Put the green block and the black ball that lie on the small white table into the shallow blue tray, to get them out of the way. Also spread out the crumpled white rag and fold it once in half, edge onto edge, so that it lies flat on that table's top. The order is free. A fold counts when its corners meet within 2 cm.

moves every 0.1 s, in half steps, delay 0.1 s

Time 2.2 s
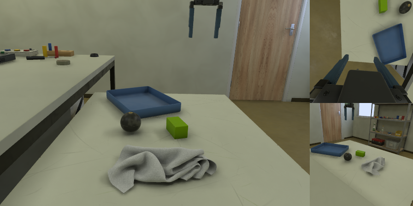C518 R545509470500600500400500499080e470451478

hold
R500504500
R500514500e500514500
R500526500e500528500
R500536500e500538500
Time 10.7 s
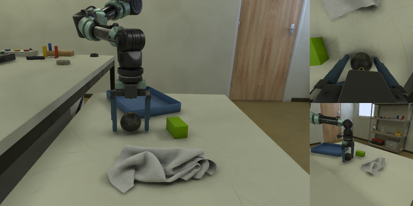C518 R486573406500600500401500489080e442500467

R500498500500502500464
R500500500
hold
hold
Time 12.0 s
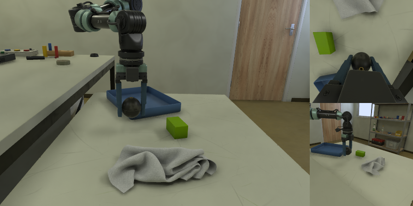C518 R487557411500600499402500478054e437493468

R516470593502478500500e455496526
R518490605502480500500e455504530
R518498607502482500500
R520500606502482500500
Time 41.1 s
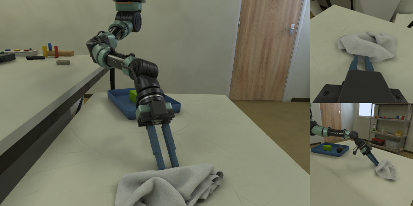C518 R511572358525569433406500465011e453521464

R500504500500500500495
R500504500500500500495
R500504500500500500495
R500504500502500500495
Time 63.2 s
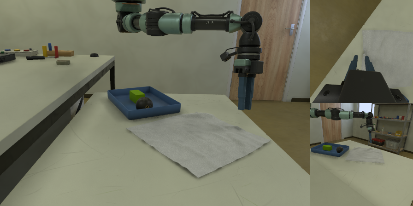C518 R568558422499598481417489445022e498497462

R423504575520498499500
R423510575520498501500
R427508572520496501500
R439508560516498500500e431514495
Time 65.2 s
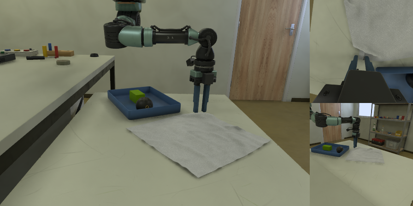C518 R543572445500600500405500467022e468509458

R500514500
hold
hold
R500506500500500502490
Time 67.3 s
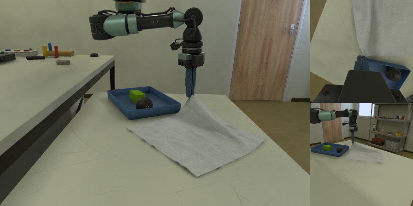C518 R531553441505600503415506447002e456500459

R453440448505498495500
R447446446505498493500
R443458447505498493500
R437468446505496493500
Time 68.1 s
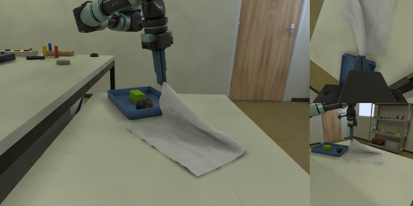C518 R506541420515598511419519445002e444496462

R437554464503496496500
R442564473503498496500
R449572482503498496500
R456576490501498496500
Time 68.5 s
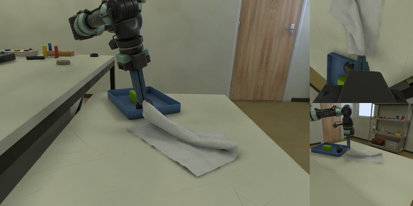C518 R491556412520597515421525444002e438505466

R469566498
R480548503500500498500
R492524503
hold
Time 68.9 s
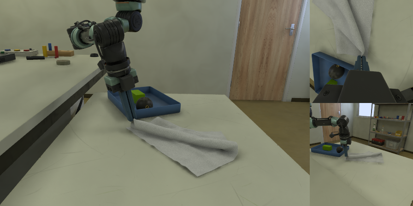C518 R486567412521596516422526443002e436511468

R500500500
hold
R502498502
R513480508500500502500e498484498
R525460519499500504500
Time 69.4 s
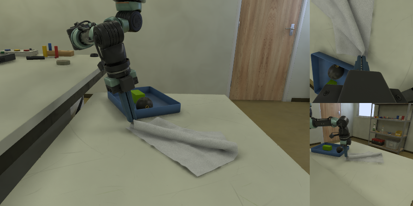C518 R487566413521597516422526443002e436510468

R538446527497500506500
R547440532497500506500
R553448535495500507500
R557460539493500507500
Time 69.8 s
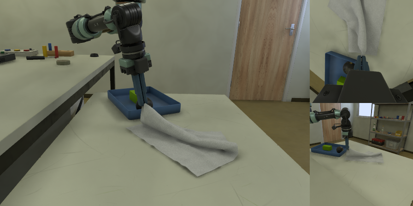C518 R497554420515598512420519443002e436504466

R562468540493500509500e521474487
R555472535495500509500
R520474512500500502500
R480480482503500496500
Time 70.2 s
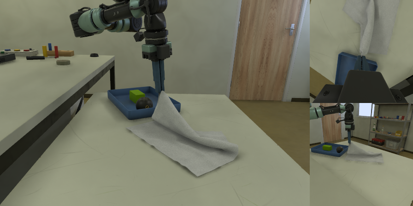C518 R507547426510599508419513442002e440500464

R453500466507500489500
R445522463510500487500
R443540463510500487500
R448552468509500489500
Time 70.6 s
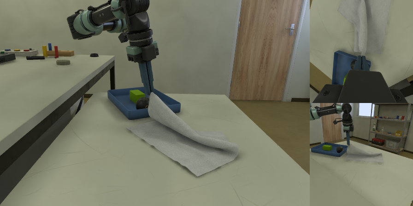C518 R496551418519597515421525444002e437504466

R454560474507500489500
R461560479505500491500e495526507
R472554485505500493500e499518504
R481542490503500496500
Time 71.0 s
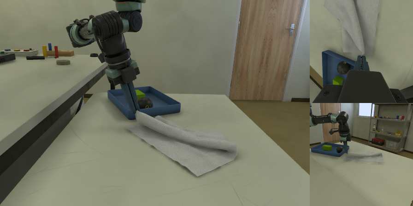C518 R487563414526594520423533445002e436510468

R491524495
hold
R498500500500500500500
hold
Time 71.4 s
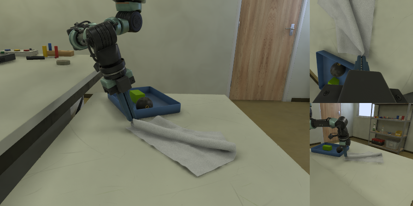C518 R486567413527594520423534445002e436511468

hold
hold
R508508503501500496500
R517516504503500494500
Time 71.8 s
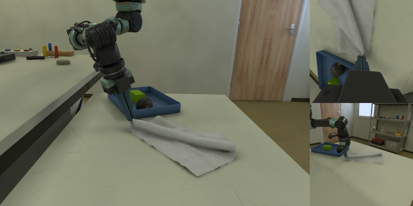C518 R486567413528594521424535446002e436512468

R515520504503500494500
R508518503
R504510501
hold
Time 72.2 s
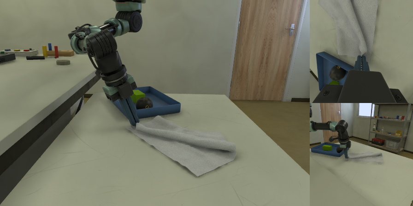C518 R488571414531592522425538446002e437514468

hold
R500500500
R502498502
R513480508497500504500
R524458517493500511500
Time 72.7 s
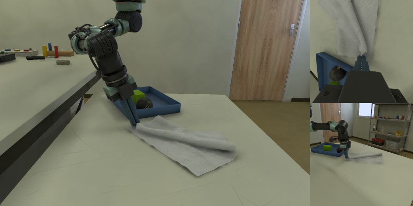C518 R489571414531593522425538446002e437514468

R535440524492500515500
R544436531490500515500e499458492
R553444537490498513500
R558458541491498511500
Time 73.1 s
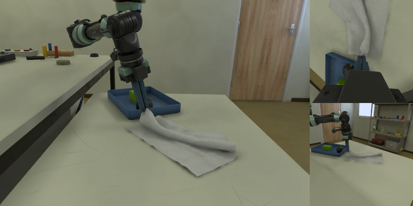C518 R498557420519597514421524443002e436506467

R557466539493500511500
R546468530495500509500
R506476503500500500500
R464486474505500491500
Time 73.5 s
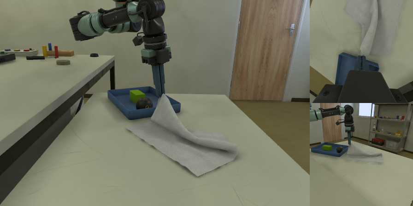C518 R509550427512599510420516442002e440502464

R443510461510500487500
R440534459512500486500
R445552463510500487500
R451558468508500487500e491526509
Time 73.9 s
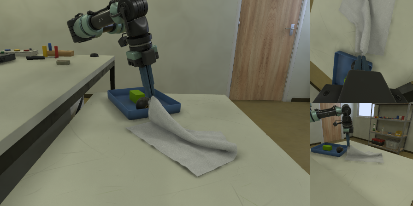C518 R497554419522596517422528444002e436508467

R463562477507500489500
R474560483505500491500
R482552488503500496500
R489540491
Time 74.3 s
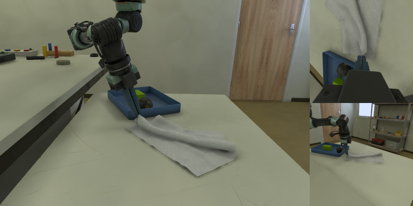C518 R490565415530593522425537446002e437512468

R496522497
hold
R500500500
hold
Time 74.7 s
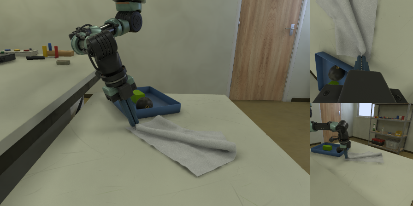C518 R488571414530593522425537446002e437515468

R500500500500500500516
hold
hold
hold
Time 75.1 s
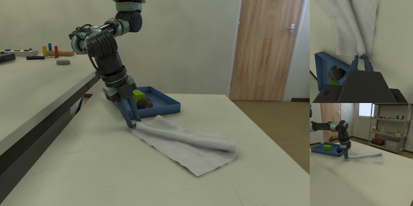C518 R488571414530593522425537446018e437515468

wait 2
R495500495495500507500
R489502489490500513500
R478500485486500516500
R471494480486500516500
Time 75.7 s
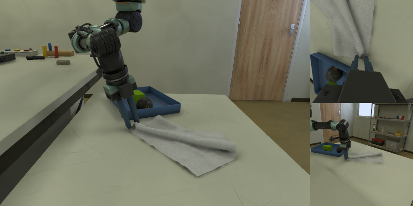C518 R485571412522596516422527444018e436513468

R473466481490500513500e493466495
R488438485491500511504
R519432491491500511500
R552440495493500509500
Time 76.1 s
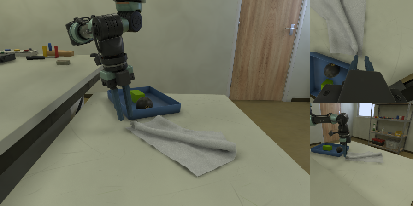C518 R484560408513599508420515442022e436505467

R578468498493500507500
R595494500495500505500e553488477
R601506501494500503500e559490476
R601506501494500503500
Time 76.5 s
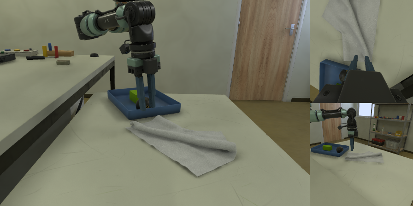C518 R503556408509600504419509441022e448502461

R601506501494500501500
R601506501494500501500
R601508501492500503500
R601506501492498503500e584492493
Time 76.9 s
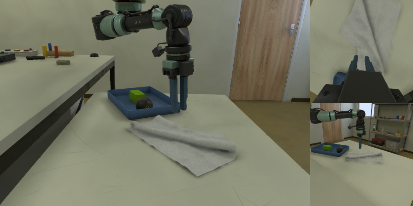C518 R526558408507600499419505441022e465502458

R599506501494498503500e591490498
R595506502494500503500e593490504
R577504500494500501500
R553502501496500501500
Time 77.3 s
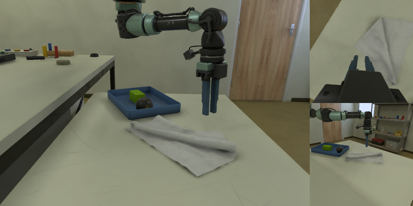C518 R546559409504600496420501440022e484500458

R526500501
hold
R500500498
hold
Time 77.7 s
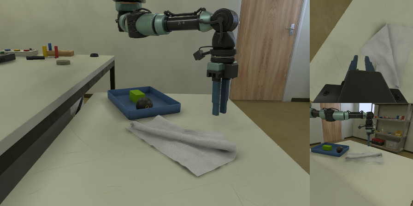C518 R549559409504600495420500440022e488499459

R500502500498498500500
R502508500498490500500
R502516498500482500500
R503524496500474498500
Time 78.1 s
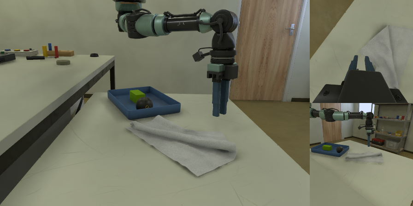C518 R550560408504600494423500436022e488500459

R505528495500468498500
R505530493498466500500
R505530495498466500500
R503528496500468498500
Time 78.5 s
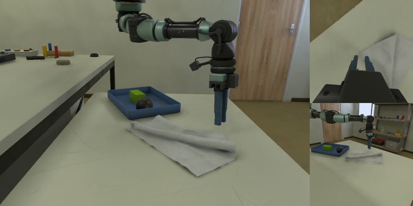C518 R551567407506600495441500420022e489503460

R503524496500472498500
R503520496498480500500
R502516498498488500500
R500514500
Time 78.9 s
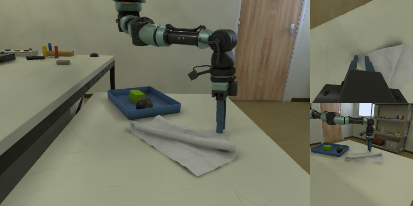C518 R551572406508600496457500410022e491506460

R500514500
R500510500
hold
R500506500500500500490
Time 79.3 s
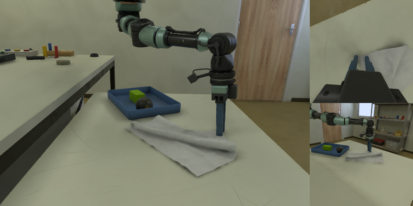C518 R551573406508600495457499409022e491507461

R500506500500500500490
R500506502502500500493
R502506502502500500494
hold
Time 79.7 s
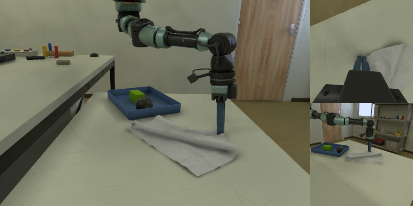C518 R551573406508600496458499409003e491507461

R500506502500502500495
hold
hold
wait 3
R498492500502504500524
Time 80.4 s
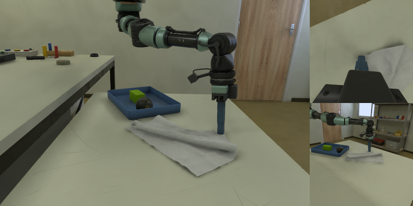C518 R552573406508600495457499410000e491507460

R496478501502510500500
R494474501502522502500e494480497
R492478503502532502500
R492484501502534502500
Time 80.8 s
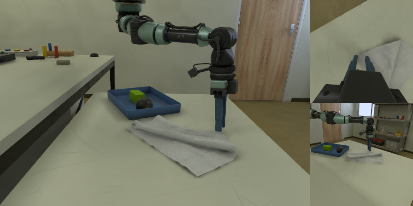C518 R550569407507600496444500417024e490504460

R492486501502534502500
R492490503500528502500
R494492501500520500500
R498496500
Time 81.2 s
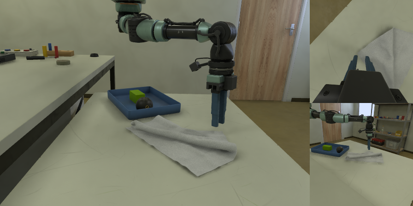C518 R549566407505600495428500431024e489503459

hold
hold
R500502500500494500497
R502506500500484500497
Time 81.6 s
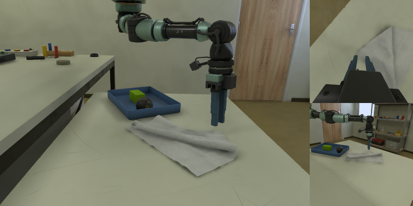C518 R549566407505600495428500430024e488503459

R502508498500476500500
R504510498500470500500
R504510498500466498500
R504510498500466498500
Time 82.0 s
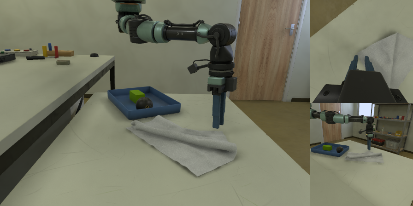C518 R549568407507600497445501416021e490504460

R501510496498468500500
R504510498498468500500
R502510498500470498500
R502510500500474498500
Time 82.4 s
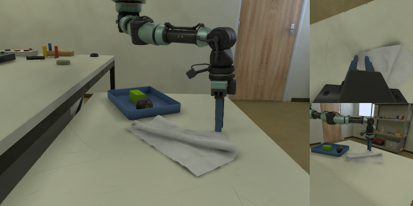C518 R550571406508600498467500406021e491505460

R502510500500484500500
R502510500500492500500
R500512500
R498512498
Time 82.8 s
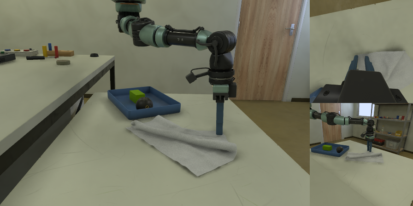C518 R550573406508600498475501403021e492506460

R500508498
hold
hold
R500506500500500500490
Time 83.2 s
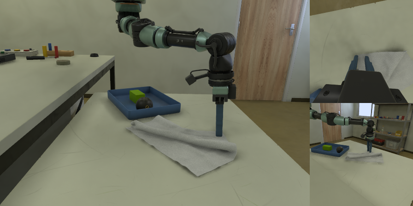C518 R550573406508600498475500403021e492507461

R500506500500500500490
R498506500500500500493
R498506500500500500494
hold
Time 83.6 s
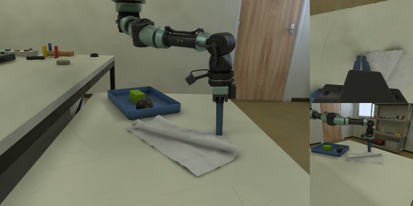C518 R550573406509600498476500403002e492507461

hold
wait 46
R500504500e506492499
R500502500
hold
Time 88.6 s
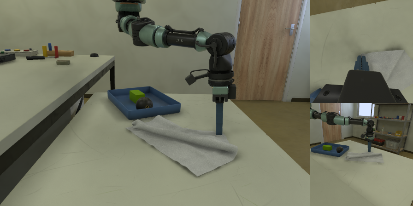C518 R550573406508600498476500403001e492506461

hold
hold
R498488502500496502500
R499474504501490504500
R498468502500488502500
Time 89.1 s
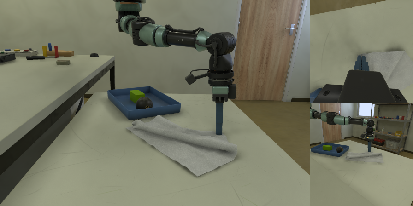C518 R550572406508600498477500403001e492505460

R498474502500490502500
R498486500
R500496500
hold
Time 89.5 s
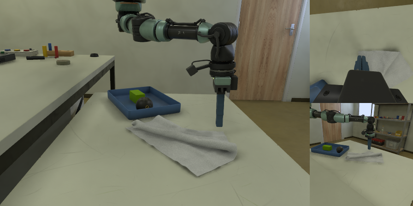C518 R550567406506600499483500401001e492502460

hold
R502508502498496500521
R502518504494492503500
R502520504494492503500
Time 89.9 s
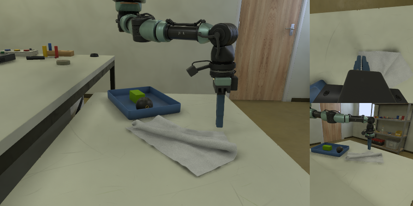C518 R550569407506600497486498401018e491503460

R502518502496494501500
R502516500
R500514500
R500512500
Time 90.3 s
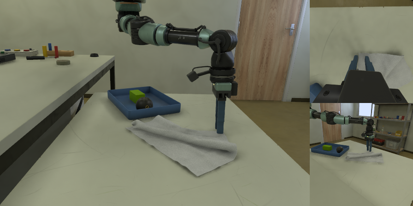C518 R550572407505600495489496401022e491505460

R500512500
hold
R500504500
R500504500500500502495
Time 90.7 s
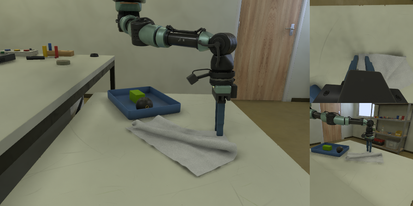C518 R550574407505600495489496401022e491506460

hold
R500504500
hold
R500504500500500500494
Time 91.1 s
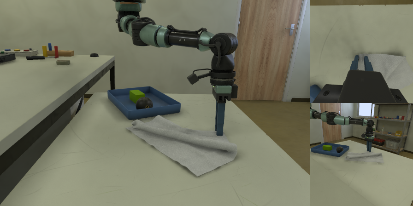C518 R550574407505600495489496401017e492506461

hold
hold
hold
R500504502500500500494
R500504502500500500494
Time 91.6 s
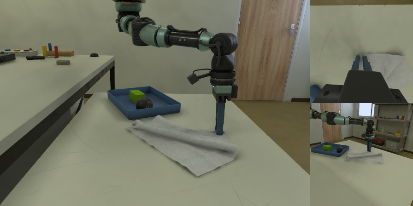C518 R550574407505600495489495401003e492506460

hold
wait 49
R495478491499506496500
R489452479497512490500
R482428468494516487500
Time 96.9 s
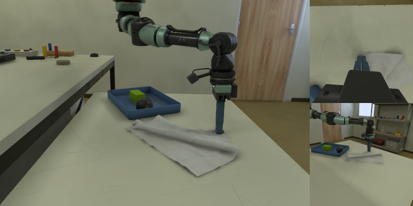C518 R550570405507600494486495401003e488504459

R475420461494520485500e452464490
R470420455493524481500
R466426454491526481500
R462436455491528479500
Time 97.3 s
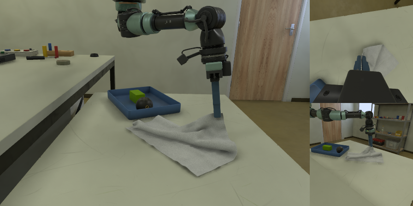C518 R545555398516598488472493404003e480499458

R460446455491528479500
R459458451491528479500
R461470447491528477500
R467488448491528477500
